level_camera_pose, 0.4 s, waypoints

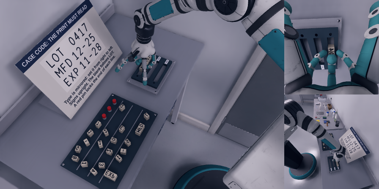R 1 804 688, -6 100 -7, -11 6 99, 92, tips 0 -119 127, 112 -36 129, 14 18 146, 13 -17 94, -22 -7 146. Base. Camera 849, 0 83 55, 100 0 0
R500701422494600493489506599092t500500500i500500500m500500500r500500500l500500500 B500500500

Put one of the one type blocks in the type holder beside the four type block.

R499694414494600493491507599093r500500501
